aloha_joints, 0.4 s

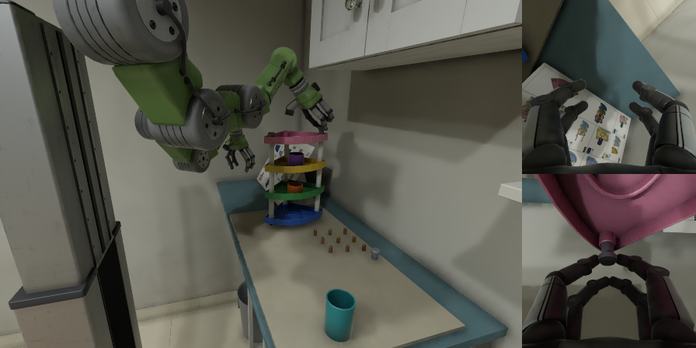R joints -50 37 46 37 119 105 95, 608 244 382, 67 6 -74, -8 100 0, 20, tips 18 -19 146, 18 17 146, -18 6 143, -18 -6 143. L joints 51 -6 37 91 126 143 25, 357 527 168, 16 14 -98, -66 75 0, 66, tips 18 41 147, 18 -41 147, -18 -41 147, -18 41 147. Torso joints 848. Base. Camera 147 -586 478, 25 92 -29, 96 -26 0
[0.893, -0.108, 0.651, 1.596, 2.193, 2.504, 0.431, 0.52, 0.018, 0.041, 0.147, 0.018, -0.041, 0.147, -0.018, -0.041, 0.147, -0.018, 0.041, 0.147, -0.869, 0.638, 0.805, 0.639, 2.072, 1.836, 1.662, 0.16, 0.018, -0.019, 0.146, 0.018, 0.017, 0.146, -0.018, 0.006, 0.143, -0.018, -0.006, 0.143, 0.848, 0.000, 0.000, 0.000]

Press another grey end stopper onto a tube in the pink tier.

[0.893, -0.108, 0.652, 1.596, 2.193, 2.504, 0.431, 0.52, 0.019, 0.041, 0.147, 0.018, -0.041, 0.147, -0.018, -0.041, 0.147, -0.018, 0.041, 0.147, -0.869, 0.631, 0.792, 0.644, 2.079, 1.821, 1.675, 0.04, 0.018, -0.008, 0.142, 0.018, 0.001, 0.140, -0.018, -0.002, 0.140, -0.018, 0.001, 0.140, 0.847, 0.000, 0.000, 0.000]
